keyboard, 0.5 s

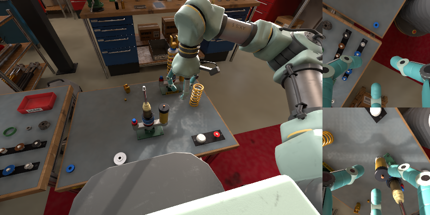R 79 348 375, 0 100 0, -84 0 -55, 44, tips 0 -30 147, 26 15 146, -26 15 147. L -438 235 137, 0 100 0, 96 0 -28, 52, tips 0 34 147, 29 -17 147, -29 -17 146. Base. Head -13 50. Camera 1365, 0 77 64, 100 0 0

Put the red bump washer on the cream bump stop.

R> d87 f79 s11 i1 L> x1
